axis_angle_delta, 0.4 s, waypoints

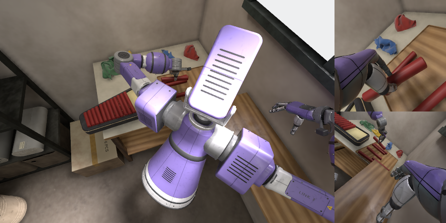R 331 -270 372, 0 0 -100, 47 88 0, 96, tips 15 -12 123, 21 106 124, 4 106 125, -13 107 122. L 441 363 128, -6 -5 -100, -74 -67 8, 11, tips 15 -29 124, 15 -65 125, 7 -45 63, -10 -43 56. Base. Camera -229 -63 1006, 41 30 -86, 60 -80 0

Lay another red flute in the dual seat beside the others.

right position: 0.0 0.0 0.0
left position: -7.1 4.7 0.2; rotation: -0.16 0.29 -0.94 26.9; gripper: 0.0; thumb: 0.1 -0.8 -0.2; index: 0.1 0.7 -0.2; ring: 0.0 0.0 0.0
base: 0.0 0.0 0.0
